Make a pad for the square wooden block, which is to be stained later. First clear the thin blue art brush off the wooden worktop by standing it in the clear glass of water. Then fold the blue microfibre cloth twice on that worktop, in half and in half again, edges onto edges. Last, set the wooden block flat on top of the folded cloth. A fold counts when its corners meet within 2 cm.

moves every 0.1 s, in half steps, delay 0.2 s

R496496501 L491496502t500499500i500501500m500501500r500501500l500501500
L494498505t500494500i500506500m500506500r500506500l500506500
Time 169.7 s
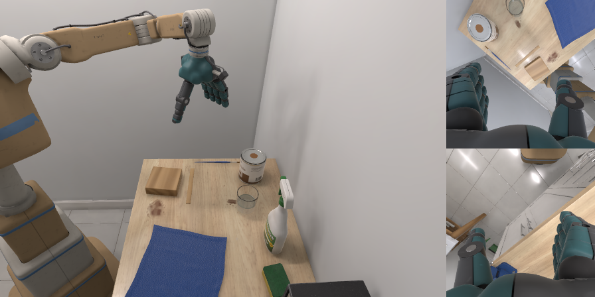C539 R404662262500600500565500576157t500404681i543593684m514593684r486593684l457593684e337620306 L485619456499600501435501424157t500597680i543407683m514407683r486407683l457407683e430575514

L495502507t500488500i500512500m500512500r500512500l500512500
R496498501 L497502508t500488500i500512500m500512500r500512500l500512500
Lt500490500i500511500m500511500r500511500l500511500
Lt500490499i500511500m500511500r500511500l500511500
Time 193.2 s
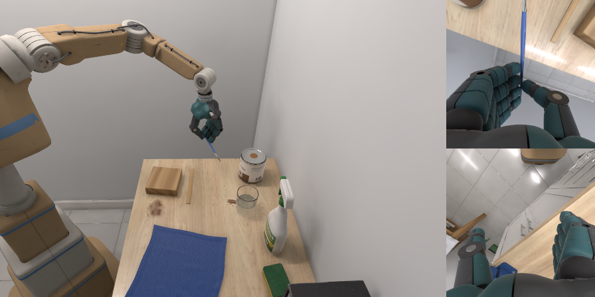C539 R403662262500600500565500576157t500404681i543593684m514593684r486593684l457593684e337620306 L490682504504600499407503463000t500515679i543490683m514490683r486490683l457490683e413586530

L572452439511556467500
L569450436511556464500
L568450432514554464500
L567452431515552463500
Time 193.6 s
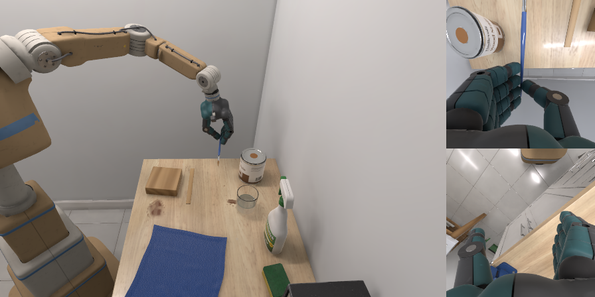C539 R404662263499600500565500576157t500404681i543593684m514593684r486593684l457593684e337620306 L508673492525597500403525506000t500515679i543490683m514490683r486490683l457490683e417589526

L566452426516550464500
L563450426519548464500
L559446424519546464500
L554444426519542462500
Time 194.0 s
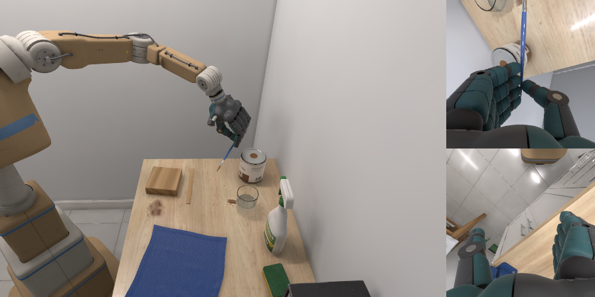C539 R404662262500600500565500576157t500404681i543593684m514593684r486593684l457593684e337620306 L524663477547588496422544546000t500515679i543490683m514490683r486490683l457490683e421597522

L552446423522542459500
L552452420525542456500
L549456414527540455500
L544458411530538455500
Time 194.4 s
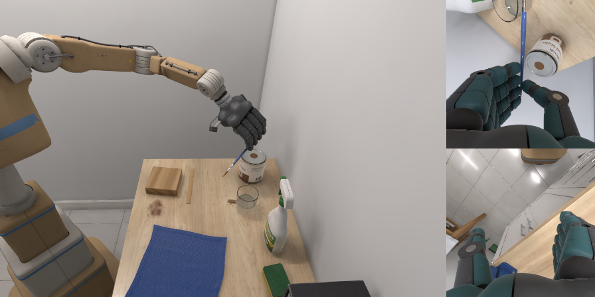C539 R404662262500600500565500576157t500404681i543593684m514593684r486593684l457593684e337620306 L538653460566574490455550574000t500515679i543490683m514490683r486490683l457490683e425606514

L535458410530534455500
L527456415530530458500
L514460429525524465500
L508468445519516473500
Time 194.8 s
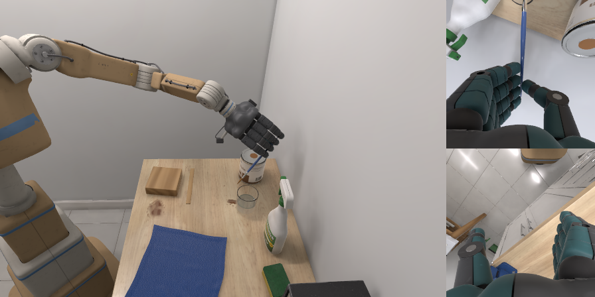C539 R404662262500600500565500576157t500404681i543593684m514593684r486593684l457593684e337621306 L549644442582554483494538592000t500515679i543490683m514490683r486490683l457490683e428619502

L502482472510508484500
hold
L494496502
hold
